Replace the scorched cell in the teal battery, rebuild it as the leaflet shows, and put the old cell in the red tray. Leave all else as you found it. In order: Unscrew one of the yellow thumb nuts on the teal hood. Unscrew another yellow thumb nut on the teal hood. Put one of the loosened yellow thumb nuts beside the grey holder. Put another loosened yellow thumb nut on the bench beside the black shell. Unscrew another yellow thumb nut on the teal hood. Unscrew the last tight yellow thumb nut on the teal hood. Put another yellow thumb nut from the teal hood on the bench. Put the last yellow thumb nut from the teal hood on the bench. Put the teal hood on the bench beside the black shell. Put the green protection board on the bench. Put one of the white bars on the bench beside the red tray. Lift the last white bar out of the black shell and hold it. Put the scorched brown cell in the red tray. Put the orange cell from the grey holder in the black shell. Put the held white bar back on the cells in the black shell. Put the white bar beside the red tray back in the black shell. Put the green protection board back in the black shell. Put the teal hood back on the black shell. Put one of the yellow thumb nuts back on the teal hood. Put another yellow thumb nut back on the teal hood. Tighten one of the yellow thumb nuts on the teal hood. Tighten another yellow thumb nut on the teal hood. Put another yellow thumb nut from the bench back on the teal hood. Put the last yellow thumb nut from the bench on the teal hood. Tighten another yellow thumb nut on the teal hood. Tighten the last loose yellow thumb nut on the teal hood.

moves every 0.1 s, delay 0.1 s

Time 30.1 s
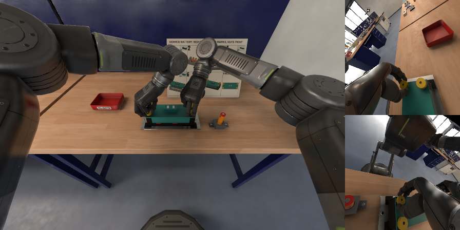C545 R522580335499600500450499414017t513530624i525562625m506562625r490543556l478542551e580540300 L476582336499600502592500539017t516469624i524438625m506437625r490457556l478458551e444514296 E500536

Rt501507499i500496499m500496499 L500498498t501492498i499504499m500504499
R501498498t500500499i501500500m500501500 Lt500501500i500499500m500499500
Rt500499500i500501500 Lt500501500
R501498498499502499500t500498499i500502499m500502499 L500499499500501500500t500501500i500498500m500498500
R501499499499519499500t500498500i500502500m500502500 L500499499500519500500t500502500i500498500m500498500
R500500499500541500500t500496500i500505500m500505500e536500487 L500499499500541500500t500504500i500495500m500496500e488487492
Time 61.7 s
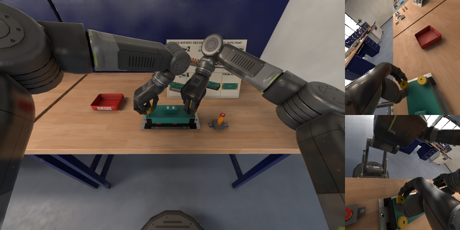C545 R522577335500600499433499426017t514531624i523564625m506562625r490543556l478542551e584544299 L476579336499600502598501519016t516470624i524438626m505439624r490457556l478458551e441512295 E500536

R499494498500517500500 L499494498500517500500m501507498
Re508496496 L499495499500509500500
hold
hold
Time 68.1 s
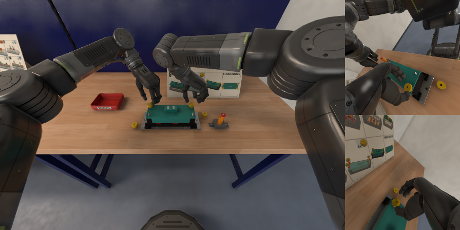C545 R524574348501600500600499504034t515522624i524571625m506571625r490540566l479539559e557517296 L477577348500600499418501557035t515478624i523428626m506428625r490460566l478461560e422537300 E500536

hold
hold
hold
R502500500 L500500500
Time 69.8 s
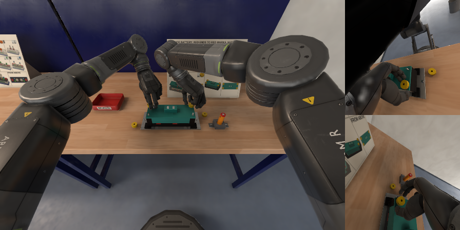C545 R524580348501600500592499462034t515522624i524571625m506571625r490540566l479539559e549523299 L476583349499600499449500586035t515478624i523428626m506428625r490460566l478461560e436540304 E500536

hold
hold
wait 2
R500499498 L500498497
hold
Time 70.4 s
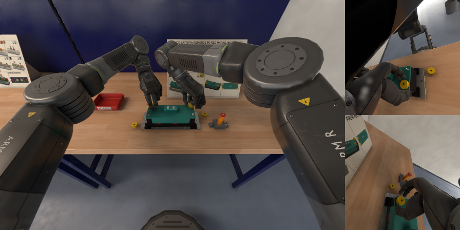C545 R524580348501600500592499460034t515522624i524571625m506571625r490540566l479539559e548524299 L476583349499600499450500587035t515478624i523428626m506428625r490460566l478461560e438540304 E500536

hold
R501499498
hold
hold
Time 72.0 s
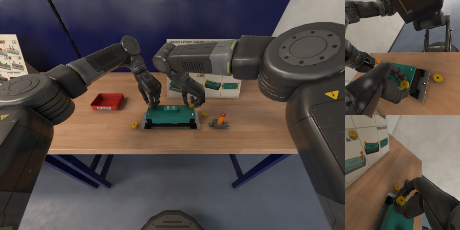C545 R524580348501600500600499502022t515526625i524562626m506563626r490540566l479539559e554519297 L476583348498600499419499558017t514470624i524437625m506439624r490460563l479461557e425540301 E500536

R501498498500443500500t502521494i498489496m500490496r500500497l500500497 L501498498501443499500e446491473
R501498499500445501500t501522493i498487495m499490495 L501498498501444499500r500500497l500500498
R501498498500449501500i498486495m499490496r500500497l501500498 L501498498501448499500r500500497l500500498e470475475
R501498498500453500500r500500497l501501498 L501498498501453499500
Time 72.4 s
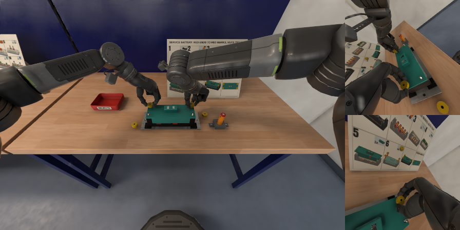C545 R524580349501600501566499575018t516529624i524562626m506561625r490540563l479539557e572513293 L477583348499600499402499481017t514470624i524438625m505439625r490460560l479460554e403536291 E500536

R501498499500457500500l501501498 L501498498501456499500r500499498l500499498e495464483
R501498499500460501500r500500497l500500498 L501498498501459499500
R501498498500462501500l500500498 L501498498501461500500
R501499499500462501500 L501498498500461500500t505480493r500499499l500499499
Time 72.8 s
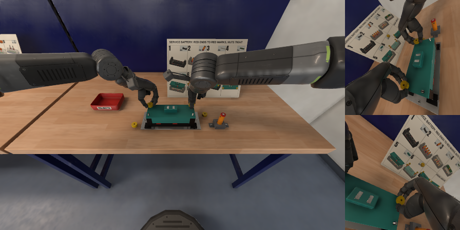C545 R524580350500600501510499599017t516529624i524562626m505561625r490540560l479540554e589515289 L477582349501600500431501427017t514470624i524438625m505439625r490459558l479459552e398521283 E500536

R501499499500461501500r500501498l500501498e526515492 L501499498500461500500e521476500
R501499499500461501500 L501499498500461501500e518493508
R501499499500461500500 L501499498500460501500i498510496r499499499e519500513
R501499499500461500500r499501498l500501499 L501499499500460501500
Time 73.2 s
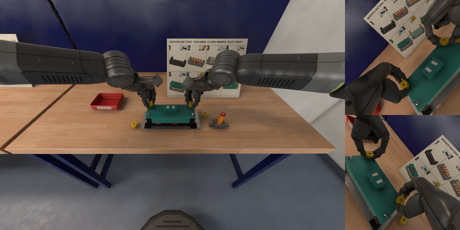C545 R523580350500600501454499589017t516529624i524561626m505561625r491541558l479541552e600521285 L477582349502600500481500402017t514470624i524437625m505439625r490459557l478458551e405512282 E500536

R501499499499460501500e510533505 L502499498500459501500
R502499499499459501500 L502499499500457501500
R502499499499457500500t500520493r500502499 L501499499500457501500e544491512
R501499499500455500500 L501499499500455501500
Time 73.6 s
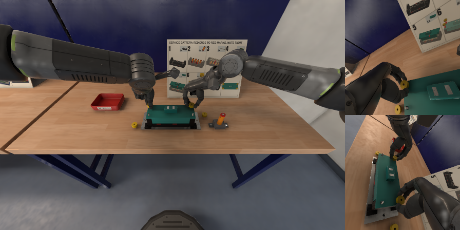C545 R522580350499600501413499549017t516529624i525562626m505561625r490542556l478542551e604533287 L477583349502600501541500409017t515469624i524437625m505439625r490458556l478458551e417509288 E500536

R501499499500450500500 L501498500500450501500e544508517
R501499499499445499500 L501498500500445501500
R501498500499444499500 L501498500500443501500
R501498499499444500500t499519494e437502524 L501498499500443501500e544520514
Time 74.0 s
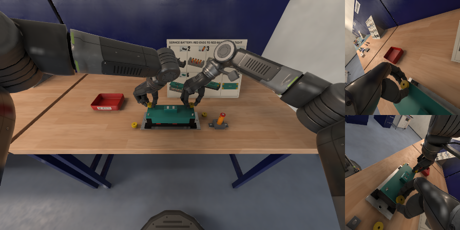C545 R522580350499600500403499476017t516530624i525562626m505561625r490543556l478542551e593542295 L476583350501600502592500460017t515469624i524437625m505439625r490458556l478458551e435511294 E500536

R501499499500445499500 L500498499500446501500t502481494i498512496r500499499
R501499499500449499500e428492514 L500498499500449500500
R501498499499467499500 L500498499500467500500
R501498499500487498500 L500499498500487500500
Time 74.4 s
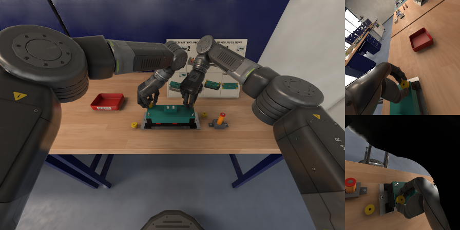C545 R521580349498600499445498416017t515530624i525562626m505561625r490543556l478542551e567542303 L476582349499600501594500534017t515470624i524437625m505439625r490457556l478458551e450520298 E500536

hold
hold
Rt500515495i498488496m500491496 Lt502484495i498509497m500506497
R501498499500500499500t500506499i499496499m500497499 Lt501494498i499504499m500502499
Rt500499500i500501500m500501500 Lt500501500i500499500m500499500
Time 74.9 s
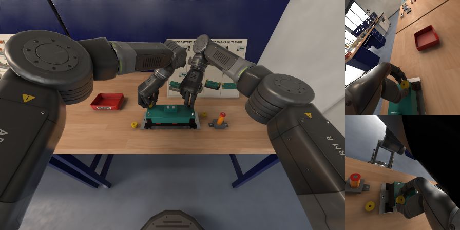C545 R521580349499600499450499413017t515530624i525562626m505561625r490543556l478542551e562541303 L476582349499600502592500539017t515470624i524437625m505439625r490457556l478458551e451522299 E500536

R501499499500504499500t500499500m500501500 L500499498500504500500t500501500i500499500m500499500
R501499498500524499500t500498500i500501500m500502500e530498497 L500499498500523500500t500502500i500498500m500498500e493487495
R501499498500545499500t500498500i499501500m500502500 L500499499500544500500t500502500i500498500m500497500
R502498497500555499500t500495500i499505500m500506500r500499501l500500501 L500498499500554501500t499505500i500495500m500493500r500500501l500500501
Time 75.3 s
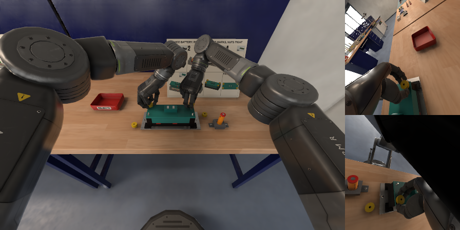C545 R522580349499600499439499421021t515528624i525565626m505564626r490543556l478542551e567541303 L476583349499600501597500526021t516472624i524435625m505438625r490457556l478458551e450519298 E500536

R500499497500558500500t500494500i499509499m500508499r500498504e564496479 L500498499500557500500t499505500i500494500m500491500r500502504l500502504e464480488
R499498498500559501500t500496500i499506499m501507499r500499503l501498505 L500498499500557500500m501493500r500501504l500501503e455491490
R499498498500557501500m501503499r500499506l500499503 L499498499500555500500i500498500m501497500r500502506l501502505
R498498499500552501500m501500500l501498506e530477477 L499499500500551500500l501500503
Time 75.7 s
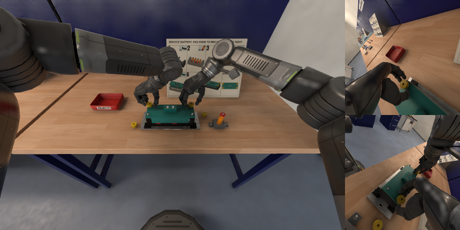C545 R522580350500600500400500490034t515523624i524572626m506572625r490541559l478541553e593538294 L476582349500600501585501447033t515477624i524429625m505429625r490459559l478460554e434511294 E500536

R498499499500547501500i500499500r500500502e517467480 L499499499500547500500r500500504l500500503
R500499498500544501500r500500502l501499504 L499499499500543499500r500500502l500500502
R500500498500542501500m500499500r500500502l500500502 L499500499500541499500r500500502
R499499499501540500500 L499500499500540500500r500500502
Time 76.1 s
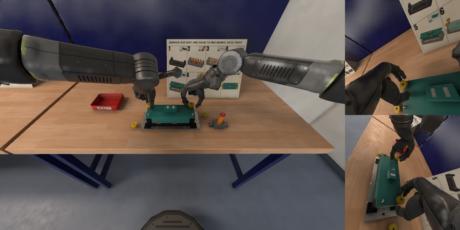C545 R522580350499600500418500557034t515522624i524571625m507572625r490541563l479539559e602526286 L477582349500600501530501405034t515478624i524429625m506428625r490459564l478460557e415513289 E500536

R499499499500540500500r500500502 L499499499500539500500r500500502l501500501e471515491
R499499499500540500500e481481502 L498499499500539499500
R500499499500541500500r500499501e484498509 L499499499500540499500
R500499499500542500500r500499501 L499499500499541500500
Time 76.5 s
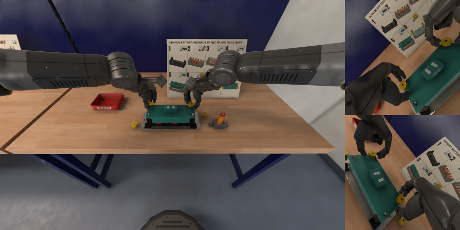C545 R523580350500600501463499593034t515522624i524571625m507571625r490541565l479539560e597514284 L477582349500600500473501404034t515478624i524429625m506428625r490459566l479460559e402519285 E500536

R500499499500541500500 L500499501499540500500l500501501
R500498499500541500500 L500499500500540499500e492538508
R500498499500542499500 L499499499500541499500
R500499499500544499500 L499500499500543500500
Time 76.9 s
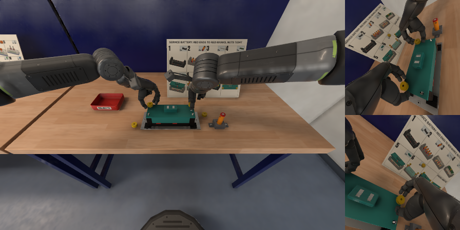C545 R524580350499600501522499598034t515522624i524571625m507571625r490540566l479539560e586511288 L478582349501600500423500436034t515478624i524429625m506428625r490459566l479461560e396531286 E500536

R500500499499546500500 L500499499500546500500
R501500498499551500500e460514517 L501500499500551500500
R501500498499556500500 L501499500500556500500
R500500498499557500500e455516512 L502499500500557500500
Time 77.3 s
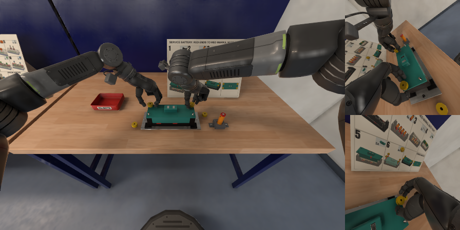C545 R525580349500600502578499562034t515522624i524571625m507571625r490540566l479539560e570512293 L477582348500600499400500497034t515478624i524429625m506428625r490459566l479461560e403542293 E500536

R500499498499557500500 L502500499500558501500
R500498497500556500500 L502499498501557501500e570495521
R500499497499548500500e469523508 L502499498500549501500e566489512
R501499498499528500500 L502498498500529502500
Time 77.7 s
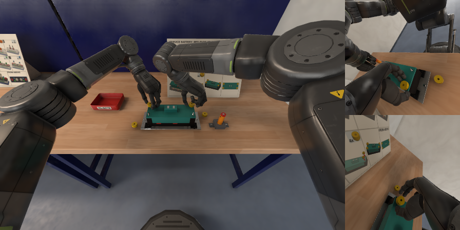C545 R524580348501600501599499485034t515522624i524571625m507571625r490540566l479539560e553520298 L477583348501600499430501572034t515478624i524429625m506428625r490459566l479461560e427543302 E500536

R501500498500509500500 L500497498
R500499498
hold
hold
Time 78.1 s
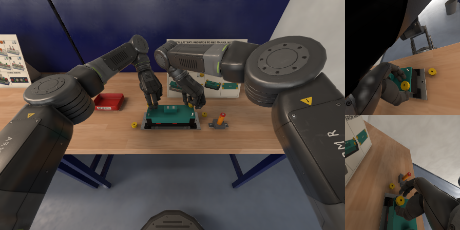C545 R524580347501600500592499461034t515522624i524571625m507571625r490540566l479539560e549523299 L476582348500600499451501587034t515478624i524429625m506428625r490459566l479461560e437541304 E500536

Ri500499500m500499500 Li500501500
Rt500504500i500495500m500495500 Lt500496500i500505500m500504500
R500499499
Ri500495500m500495500 Li500505500m500504500
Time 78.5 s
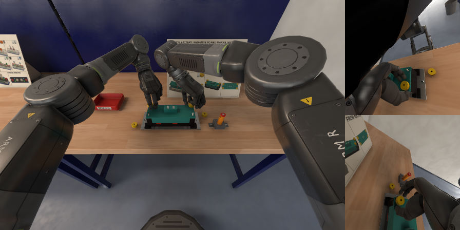C545 R524580348501600500592499461032t515523624i524570625m506570625r490540566l479539560e549523299 L476582348499600499450501587033t515477624i524430625m506429625r490459566l479461560e437541304 E500536

Rt500503500i500495500m500495500 Lt500497500i499505500m500504500
R501499499t500503500i500495500m500495500 Lt500497500i500505500m500504500
Rt500503500i500495500m500495500 Lt500499500i500505500m500504500
R501499499500497500500t500501500i500499500m500499500 L501499498500496500500t500502500i500505500m500504500
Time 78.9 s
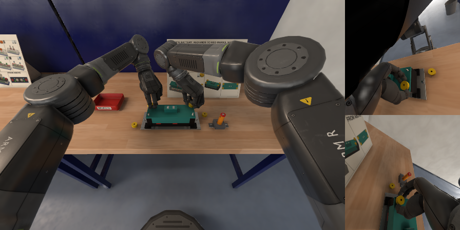C545 R524580348501600500592499461022t515527624i524564626m507564625r490540566l479539560e548523299 L476582348499600499450500587023t515474624i524437625m506435625r490459566l479461560e437541304 E500536

R501499499500477500500t501508498i499496498m500497498r500500499l500500499 L501499498501477500500i499500500m500504500
R500499499500456500500t501517495i499493497m499494497r500500497l501500497 L500500499501456500500m500504500e445503489
R500499499500446500500t502521493i498490496m499492496 L499499499500445499500m500504500
R501499499500444500500t501520494r500500497 L499499498500443499500t500495499i500504499m500501499e439500478
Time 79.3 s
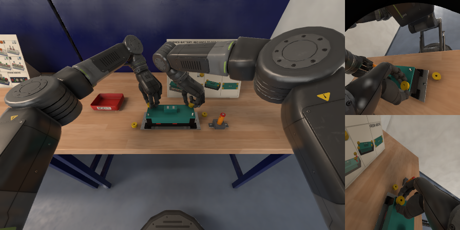C545 R524580348501600500600499493019t516528624i524563625m506562625r490540565l479539559e554519297 L477583348498600499425499567023t515476624i524437626m506439625r490459566l479461560e425542302 E500536

R501499498500443500500i498489496m500491496r500500497l501500497 L500499499501443499500t501487497i499508498m500505497r500500498l500499498
R502498498500444500500t500519494i499489497 L500499500501443499500t502480495i499511497m499509496r500500497l501500497e455486473
R502498498500449501500i499488497m500492497r500500497 L500498500501448499500t502480494i498511496m499511495e468477475
R502499499500454501500t499518494r500500497l500500498 L500498499501453499500m499511495r500500497l501499497e479471478
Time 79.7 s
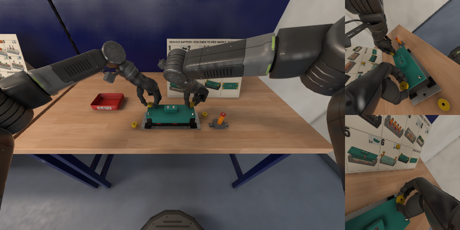C545 R524580349501600501573499569017t517530624i524563625m506561624r490540561l479539555e572513293 L477583348499600499400499490018t515472624i523440625m507438625r490459565l479461558e403539292 E500536

R501499499500457501500 L500498499501456499500m500512495r500500497l501499497
R502499499500459500500 L499498499500458499500
R502499499500461500500t498518494r500501498l500501498 L499498499500460500500r500500497l500500498e508467492
R502499499500461501500 L499498498501460500500
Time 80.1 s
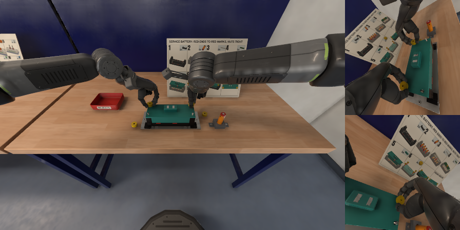C545 R524580349500600501516499599017t517530624i525562626m506561624r491540559l479539553e589515288 L477582348501600499427500432017t515471624i523441625m507438625r490460561l479460555e397526284 E500536

R502499499500460501500 L499498498501459501500r500499497l500500498e517481503
R502500500500459500500r499501499l500501499 L500498498500458501500e518494510
R502500500500459500500 L500499499500457500500
R502500500499460501500 L499499498501458500500r500499498l500499499
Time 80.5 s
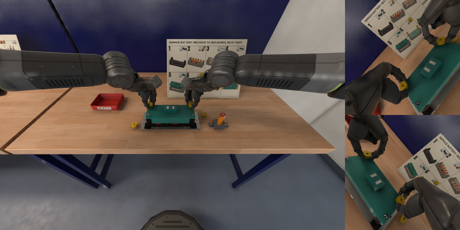C545 R523580350500600501457499590017t516530624i525562626m506561625r491541557l479541551e600523285 L477583349501600500477500403017t515471623i523440625m507437625r490459558l479460553e403518285 E500536

R502500500499460501500r500502499l500501500 L500498498500458501500
R502500500499459500500 L500498498500457501500e540489513
R502500500499458500500 L500498498500456501500
R502500500499455500500 L500498498500454501500r499499499l500499499
